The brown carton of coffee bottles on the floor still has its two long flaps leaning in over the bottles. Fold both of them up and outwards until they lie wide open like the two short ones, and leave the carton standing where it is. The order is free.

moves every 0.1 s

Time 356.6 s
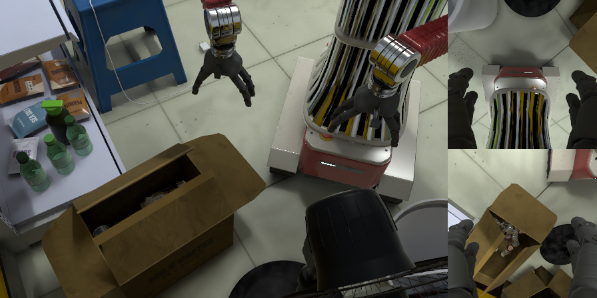C556 R498723447500600500596500472126t518426647i518574647m482574647r482426647e482633521 L582714409500600500404500529126t518574647i518426647m482426647r482574647e648663458

R500499500 L500499500
R499498497499501501500t500504500i500496500m500496500r500504500
R497496491497504502500t500507500i500493500m500493500r500507500
R494494483496507504500t500510500i500491500m500491500r500509500
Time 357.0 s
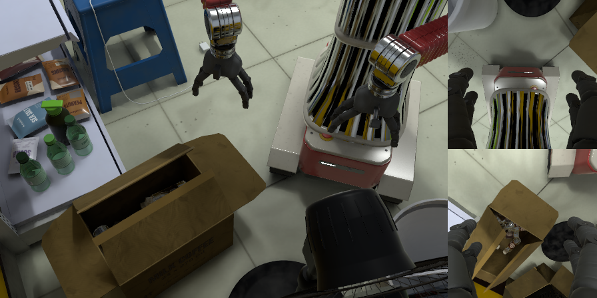C556 R497722444498600498595501468120t518432647i518568647m482568647r482432647e483633521 L582714409500600500404500529126t518574647i518426647m482426647r482574647e647663458

R491493476494510506500t500510500i500490500m500490500r500510500
R489492471493512507500t500508500i500490500m500490500r500510500
R489491469492512508500t500506500i500490500m500490500r500510500
R487490467491513508500t500505500i500489500m500489500r500511500
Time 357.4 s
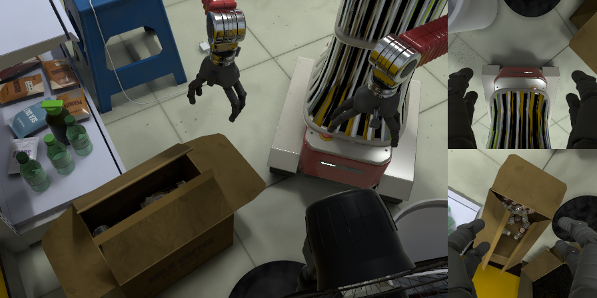C556 R492719431487598488588506452096t518443647i518555647m482555647r482445647e485637517 L582714408500600500404500529126t518574647i518426647m482426647r482574647e647663458

R488490467492514508500t500506500i500496500m500496500r500504500
R488490467492514508500t500507500i500496500m500496500r500504500
R488490466491513509500t500501500i500499500m500499500r500501500
R488491468491513509500t500505500i500483499m500483499r500517499
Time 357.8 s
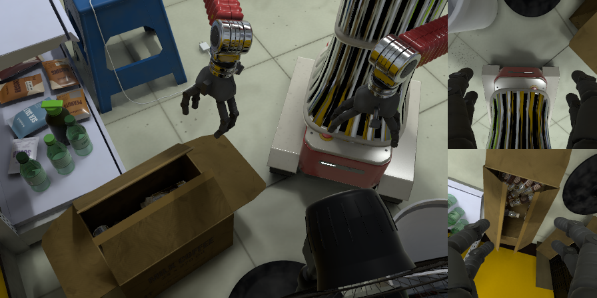C556 R488716419475595482577508437086t518449647i518551647m482551647r482449647e490643509 L582714408500600500404500529126t518574647i518426647m482426647r482574647e647663458

R488491467491513508500t500498500i500499500m500499500r500501500
R489491469492512508500t500502500i500501500m500501500r500499500
R490492472493511507500t500502500
R492493478495509506500
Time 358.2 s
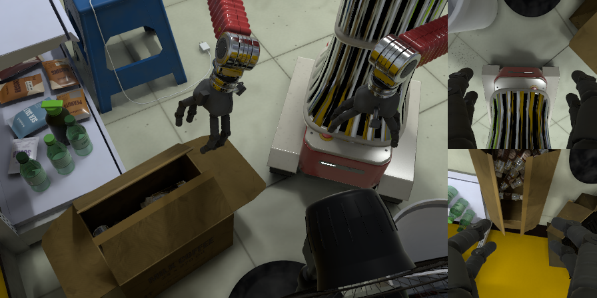C556 R482712404460589477562508422080t518451647i518547647m482547647r482453647e496647500 L582714408500600500404500529126t518574647i518426647m482426647r482574647e647663458

R494495485496507504500
R497496491497504503500
hold
hold
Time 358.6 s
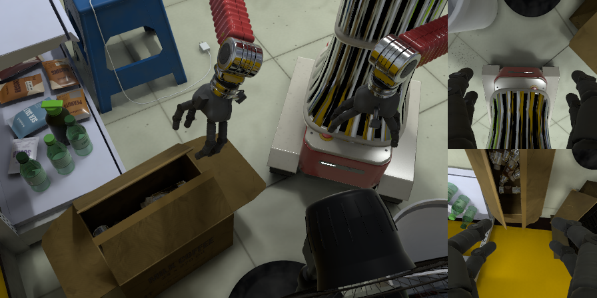C556 R481711401456586476558507419080t518452647i518547647m482547647r482453647e498648496 L582714408500600500404500529126t518574647i518426647m482426647r482574647e647663458

hold
hold
hold
hold
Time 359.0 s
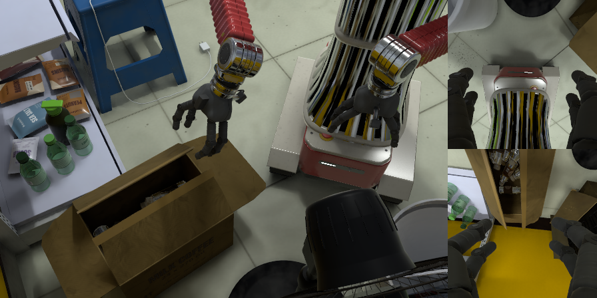C556 R481711401456586476558507419080t518452647i518547647m482547647r482453647e498648496 L582714408500600500404500529126t518574647i518426647m482426647r482574647e647663458

R500498501
hold
hold
hold
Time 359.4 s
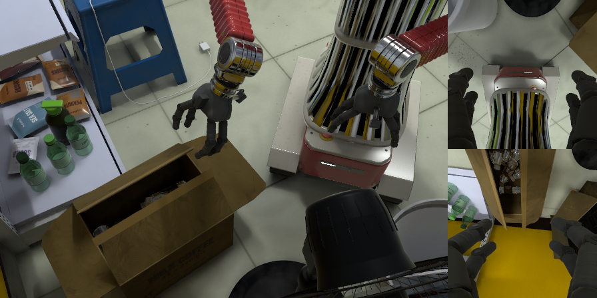C556 R481711401456586476558507419080t518452647i518547647m482547647r482453647e498648496 L582714408500600500404500529126t518574647i518426647m482426647r482574647e647663458

R500501501 L500501501
R501506501e502508500 L501506501e500507500
R501514501e502517500 L501513502e500515500
R501520501e501523500 L501519501e500522500
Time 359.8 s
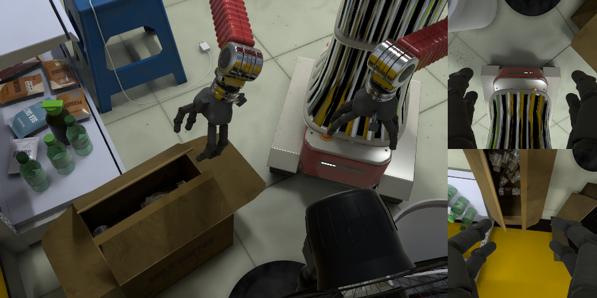C556 R481716401456586476558507419080t518452647i518547647m482547647r482453647e499652496 L583718409500600500404500529126t518574647i518426647m482426647r482574647e648665458

R500523501500500500500e500524500 L500523501500500500500e500523500
R500526501e501524499 L500526501e500523500
R500524500500500500500e500523499 L500524501e500522499
R500521501e499523499 L500521501e500523499
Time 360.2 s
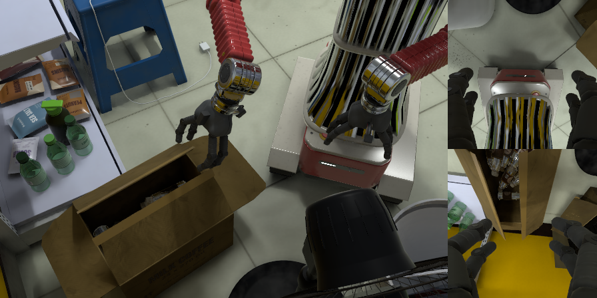C556 R481727401456587476558507419080t518452647i518547647m482547647r482453647e499661496 L583729409500600501404500529126t518574647i518426647m482426647r482574647e648675458

R500519501e498523500 L500520500500500500500e500523499
R500520501e499523500 L500520500e499523499
R500521500500500500500e499523499 L500520500e500523500
R500520500e499523499 L500520501e500523500
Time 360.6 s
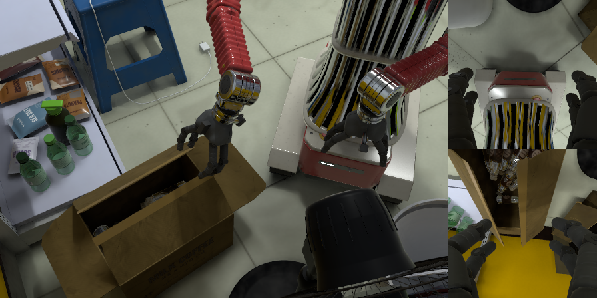C556 R481735402456587476558507419080t518452647i518547647m482547647r482453647e498671496 L583737409500600501404500529126t518574647i518426647m482426647r482574647e648685458

R500520500e499523500 L500520501e500523499
R500519501e498523500 L501519500e500523499
R500518500e498522500 L500519500e500523499
R500518500e498522500 L500519500e500522499
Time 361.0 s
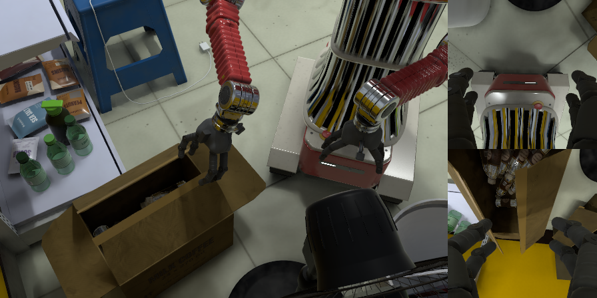C556 R481744401456587477558507419080t518452647i518547647m482547647r482453647e498680496 L583747409500600501404500529126t518574647i518426647m482426647r482574647e648694458

R500519500e499523500 L500519500e500523499
R500517499e498523500 L500517499e500523499
R499511498e496521500 L500512499e499522498
R499505499e497514500 L500506499e500516498
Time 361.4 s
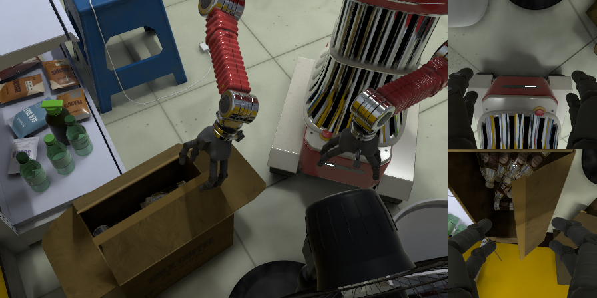C556 R481751401456587476558507419080t518452647i518547647m482547647r482453647e497690496 L583754409500600501404500529126t518574647i518426647m482426647r482574647e648704457

R500499499499500500500 L499500499499500500500
hold
hold
hold
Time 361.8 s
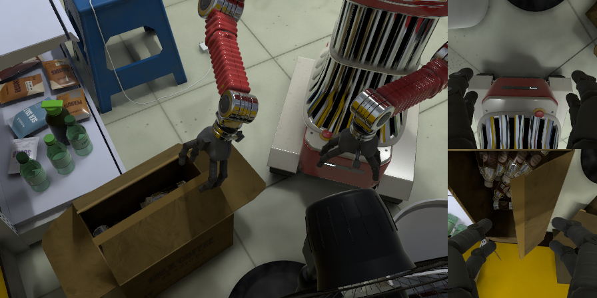C556 R481751401456586476558507419080t518452647i518547647m482547647r482453647e496691496 L582753409500600500404500529126t518574647i518426647m482426647r482574647e648705457

hold
R501508501
R501517501
R502524502500499500500
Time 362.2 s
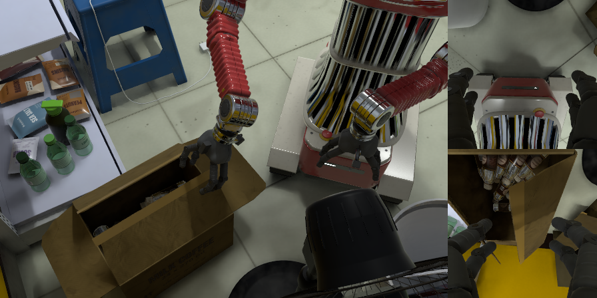C556 R481756401456586476558507419080t518452647i518547647m482547647r482453647e497692496 L582753409500600500404500529126t518574647i518426647m482426647r482574647e648705457

R502527501
R503529499
R503528496
R508519489
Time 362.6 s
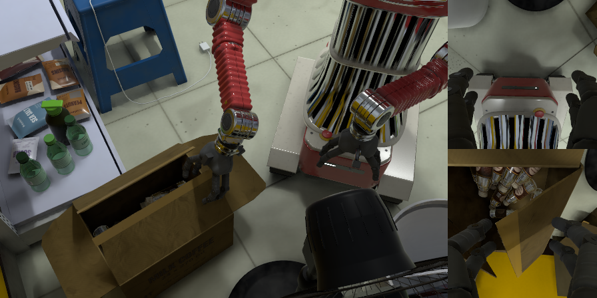C556 R482768400456587476558507419080t518452647i518547647m482547647r482453647e501694494 L582753409500600500404500529126t518574647i518426647m482426647r482574647e648705457

R514508481
R518493475
R519482474498500499500
R519476472496500497500
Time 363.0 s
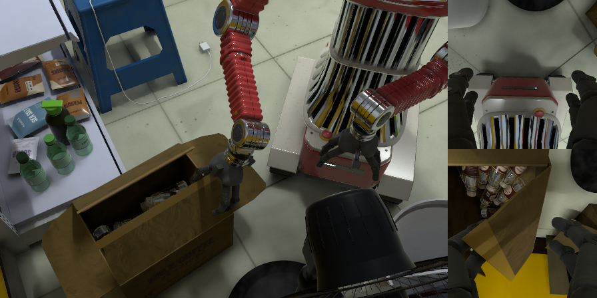C556 R490765390457586474559505419080t518452647i518547647m482547647r482452647e506696486 L582753409500600500404500529126t518574647i518426647m482426647r482574647e648705457

R521477471494500496500
R521481470491500494500
R521486470489500493500
R520490471489500492500
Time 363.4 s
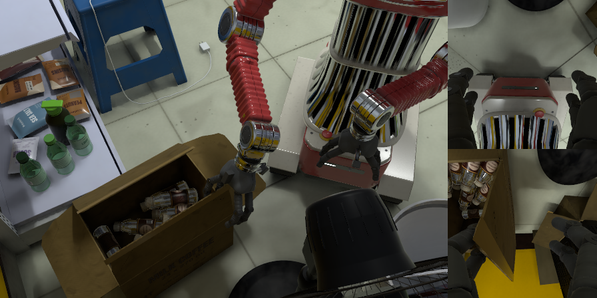C556 R498759378464586465558492419080t518452647i518547647m482547647r482452647e510697480 L582753409500600500404500529126t518574647i518426647m482426647r482574647e648705457

R520495473489500492500
R518500475488500492500
R517504476487500492500
R515508478488500492500
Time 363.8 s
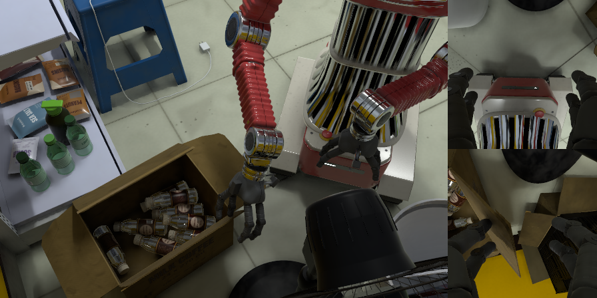C556 R507759366475582449556469423080t518452647i518547647m482547647r482452647e514698477 L582753409500600500404500529126t518574647i518426647m482426647r482574647e648705457

R515512479488500492500
R513517481488500492500
R513523483488500492500
R510527486490500494500
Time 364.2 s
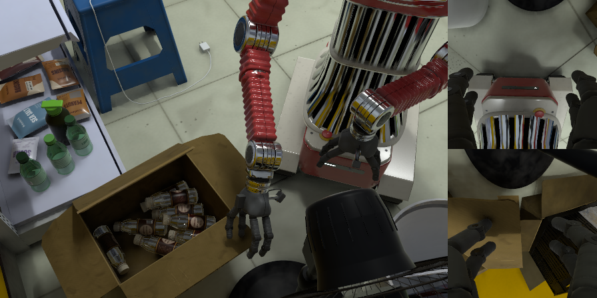C556 R513768358484576436551451429080t518452647i518547647m482547647r482452647e519700474 L582753409500600500404500529126t518574647i518426647m482426647r482574647e648705457

R508529490493499495500
R505526494495499497500
R502522498497500498500
R501517499
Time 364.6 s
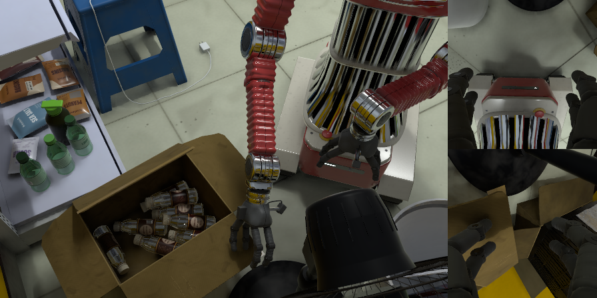C556 R515777355488572432549445433080t518452647i518547647m482547647r482452647e524699469 L582753409500600500404500529126t518574647i518426647m482426647r482574647e648705457

R500513500499500500500
hold
hold
R500498500
